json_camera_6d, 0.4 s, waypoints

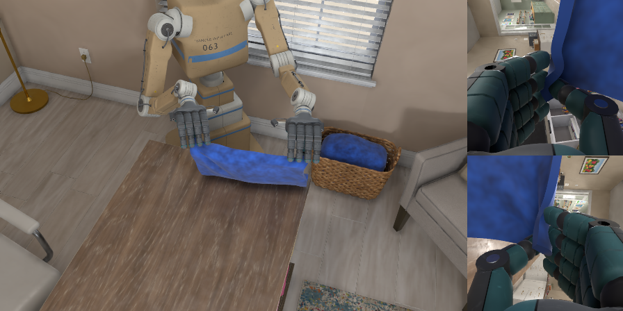R -139 -47 1621, 20 80 -57, 4 -58 -81, 0, tips 0 -13 180, 43 8 183, 14 8 183, -14 8 183, -43 8 183. L 236 5 1513, -9 81 -58, 2 58 81, 0, tips 0 17 180, 43 -4 183, 14 -4 183, -14 -4 183, -43 -4 183. Camera 2145, 0 -68 -73
{"right": {"position": [-0.139, -0.047, 1.621], "rotation": [0.979, -0.141, 0.144, 0.036, -0.583, -0.812], "gripper": 0.000, "thumb": [0.000, -0.013, 0.180], "index": [0.043, 0.008, 0.183], "middle": [0.014, 0.008, 0.183], "ring": [-0.014, 0.008, 0.183], "little": [-0.043, 0.008, 0.183]}, "left": {"position": [0.236, 0.005, 1.513], "rotation": [-0.996, -0.065, 0.065, 0.015, 0.583, 0.813], "gripper": 0.000, "thumb": [0.000, 0.017, 0.180], "index": [0.043, -0.004, 0.183], "middle": [0.014, -0.004, 0.183], "ring": [-0.014, -0.004, 0.183], "little": [-0.043, -0.004, 0.183]}}

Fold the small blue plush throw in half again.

{"right": {"position": [-0.140, -0.060, 1.609], "rotation": [0.980, -0.137, 0.145, 0.038, -0.585, -0.810], "gripper": 0.000, "thumb": [0.000, 0.011, 0.167], "index": [0.043, -0.002, 0.179], "middle": [0.014, -0.001, 0.179], "ring": [-0.014, -0.002, 0.179], "little": [-0.043, -0.002, 0.179]}, "left": {"position": [0.237, -0.008, 1.499], "rotation": [-0.992, -0.089, 0.085, 0.017, 0.586, 0.810], "gripper": 0.000, "thumb": [0.000, -0.006, 0.168], "index": [0.043, 0.006, 0.178], "middle": [0.014, 0.006, 0.178], "ring": [-0.014, 0.006, 0.178], "little": [-0.043, 0.006, 0.178]}}
